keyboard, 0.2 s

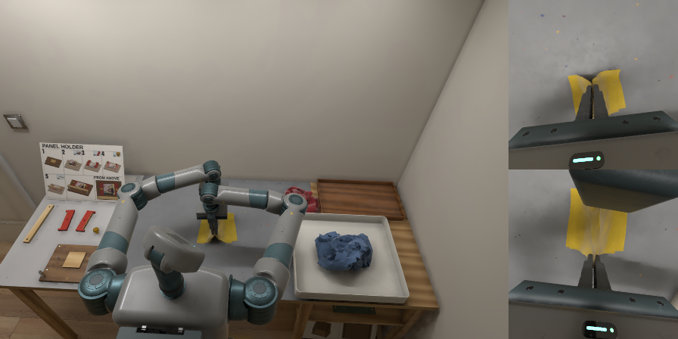R -160 1256 870, 0 100 0, 100 0 1, 4. L -166 1256 1002, 0 100 0, 100 0 1, 4. Base. Camera 1349, 1 70 71, 100 -2 0

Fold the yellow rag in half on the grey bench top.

R> a1 r19 s1 x4 L> r20 x4
